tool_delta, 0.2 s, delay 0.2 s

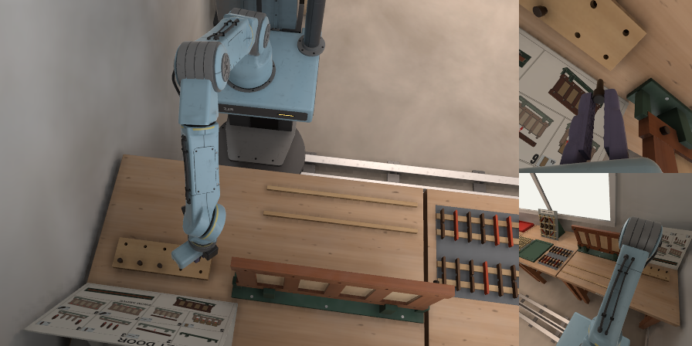R -173 1159 298, -16 97 -16, 74 22 63, 11. Base. Camera 1287, -2 91 41, 100 2 0

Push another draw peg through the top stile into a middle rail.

R453557434531494491489 B500500500
